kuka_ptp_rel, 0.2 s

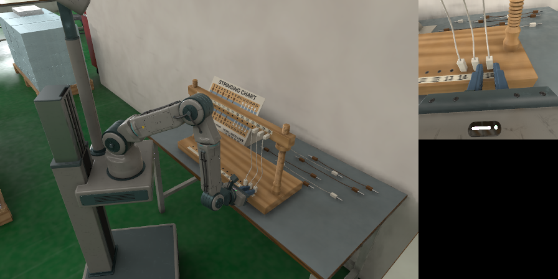R joints 24 56 -13 116 113 76 13, 581 -135 77, 80 50 -34, 53 -85 0, 19. Torso joints 475. Base. Camera 285 -1073 977, 11 83 -55, 99 -13 0

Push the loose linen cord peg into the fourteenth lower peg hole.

PTP_REL {A1 -0.06, A2 0.23, A3 0.14, A4 -0.61, A5 0.08, A6 -0.26, A7 0.35}
